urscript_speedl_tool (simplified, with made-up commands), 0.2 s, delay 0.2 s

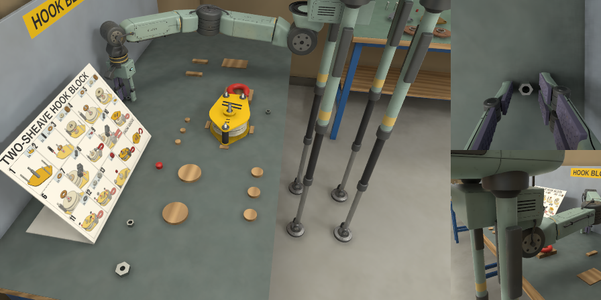R -378 741 1099, 0 100 0, -93 0 36, 37. Base. Camera 1603, 0 68 73, 100 0 0

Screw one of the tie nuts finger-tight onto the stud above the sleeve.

speedl(in_tool([-0.001, 0.000, -0.001, 0.00, 0.00, 0.00]), a=5)
rq_move(255)
set_base([0.000, 0.000, 0.00])
